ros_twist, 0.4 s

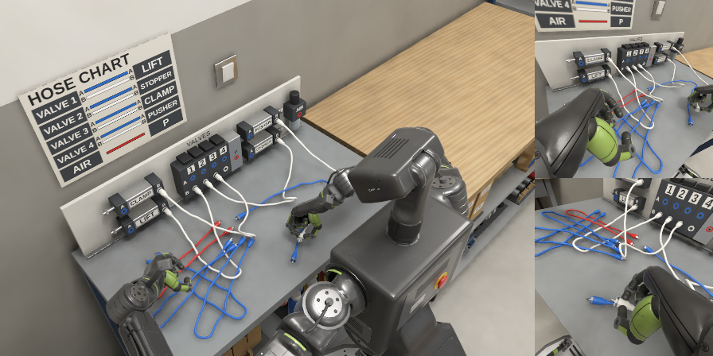R 332 -16 38, -22 39 -90, 93 37 -6, 2, tips 18 33 107, 19 56 109, 6 45 62, -10 42 55, -22 42 50. L 361 341 182, -17 -65 -74, -97 26 -1, 14, tips 17 -26 107, 17 -68 108, 7 -44 74, -10 -41 66, -21 -39 60. Base. Camera -284 616 1147, 55 -46 -70, -67 -74 -4

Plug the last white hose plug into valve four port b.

right_twist: {linear: {x: 0.155, y: 0.020, z: 0.087}, angular: {x: 0.05, y: -0.09, z: -0.73}}
right_gripper: {position: 0.000}
right_thumb: {thumb_x: 0.000, thumb_y: 0.000, thumb_z: 0.000}
right_index: {index_x: 0.000, index_y: 0.000, index_z: 0.000}
right_middle: {middle_x: 0.000, middle_y: 0.000, middle_z: 0.000}
right_ring: {ring_x: 0.000, ring_y: 0.000, ring_z: 0.000}
right_little: {little_x: 0.000, little_y: 0.000, little_z: 0.000}
left_twist: {linear: {x: 0.000, y: 0.000, z: 0.000}, angular: {x: 0.00, y: 0.00, z: 0.00}}
left_gripper: {position: 0.015}
left_thumb: {thumb_x: 0.000, thumb_y: 0.000, thumb_z: 0.000}
left_index: {index_x: 0.000, index_y: 0.000, index_z: 0.000}
left_middle: {middle_x: 0.000, middle_y: 0.000, middle_z: 0.000}
left_ring: {ring_x: 0.000, ring_y: 0.000, ring_z: 0.000}
left_little: {little_x: 0.000, little_y: 0.000, little_z: 0.000}
cmd_vel: {linear: {x: 0.000, y: 0.000}, angular: {z: 0.000}}
